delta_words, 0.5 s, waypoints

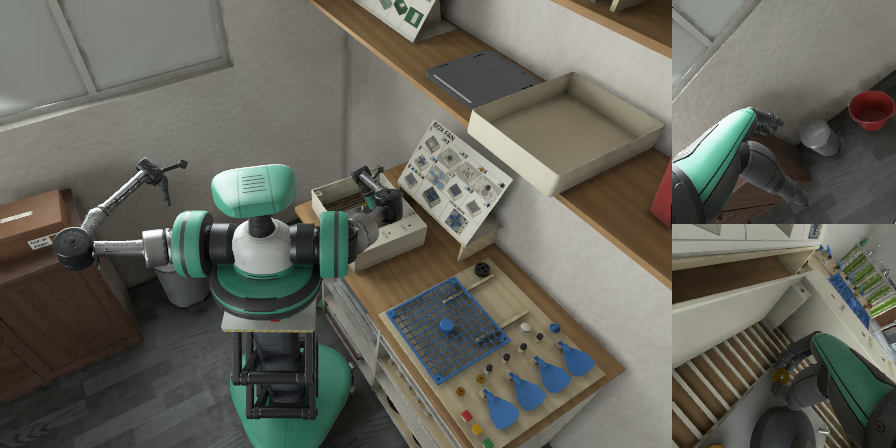R 178 1460 1338, 0 100 0, 72 1 -70, 17, tips 16 32 124, 24 63 125, 5 65 125, -9 40 58, -21 40 53. L -614 1175 1212, 0 100 0, 42 0 -91, 96, tips 15 12 123, 21 -106 124, 4 -106 125, -13 -107 122, -28 -104 102. Base. Camera 2271, 0 74 67, 100 1 0

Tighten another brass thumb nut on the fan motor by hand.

R near 1 ccw 39 open 7t500496500i500504500m500504501r500500502l500500501 L near 1 tipaway 0 B500500500
